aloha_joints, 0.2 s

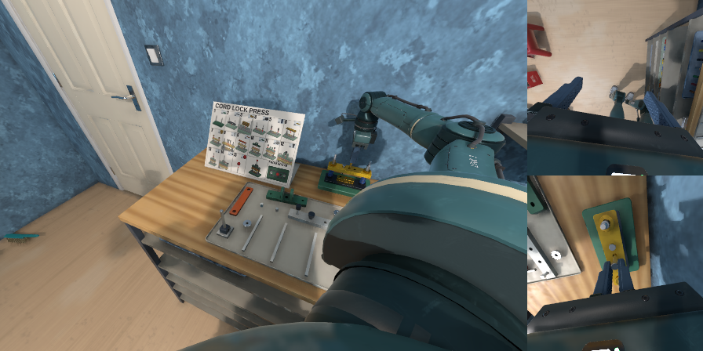R joints 32 86 -32 55 87 -88 -59, 320 -719 960, 0 0 -100, 44 -90 0, 12. L joints 97 75 -79 129 94 -99 63, 365 301 1076, 17 3 -98, 17 -99 0, 110. Torso joints 419. Base. Head -42 38. Camera 93 -58 1360, 58 -53 -62, -67 -74 0
[1.697, 1.309, -1.377, 2.247, 1.638, -1.720, 1.108, 1.00, 0.557, 1.509, -0.555, 0.959, 1.525, -1.542, -1.028, 0.11, 0.419, 0.000, 0.000, 0.000, -0.734, 0.666]

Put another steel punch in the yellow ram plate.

[1.697, 1.309, -1.377, 2.247, 1.638, -1.720, 1.108, 1.00, 0.551, 1.507, -0.558, 0.961, 1.529, -1.533, -1.026, 0.00, 0.419, 0.000, 0.000, 0.000, -0.732, 0.666]
